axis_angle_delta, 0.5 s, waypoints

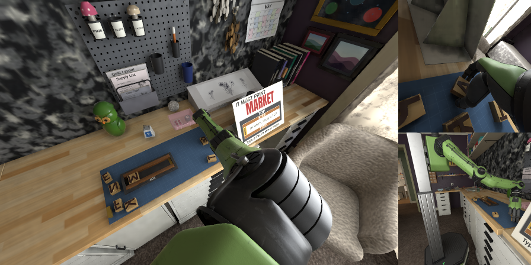R 388 -539 767, 0 0 -100, -90 -43 0, 58, tips 15 10 124, 24 83 125, 7 83 125, -10 40 66. Base. Head -48 50. Camera 102 -58 1500, 43 -48 -77, -74 -67 0

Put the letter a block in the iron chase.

position: 0.0 0.0 -0.1; gripper: 4.4; thumb: 0.0 0.7 0.0; index: 0.0 -0.8 0.0; middle: 0.0 -0.8 0.0; ring: 0.0 0.0 0.0
base: 0.0 0.0 0.0
